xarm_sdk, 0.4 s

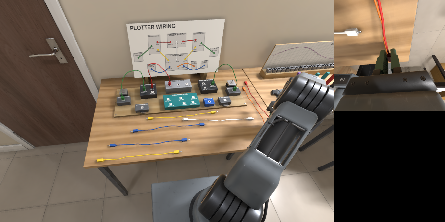R 404 -405 53, -17 6 -98, 0 -100 -6, 11. Base. Head -7 52. Camera 15 158 692, 62 -7 -78, -11 -99 0
arm.set_servo_cartesian([404.3, -405.0, 52.6, -176.7, 9.7, 0.4])
arm.set_gripper_position(97)
base.move(0.0, 0.0, 0.0)
head.move(-6.5, 51.5)

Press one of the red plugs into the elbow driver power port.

arm.set_servo_cartesian([318.0, -375.8, 124.6, -164.7, -3.4, 7.9])
arm.set_gripper_position(0)
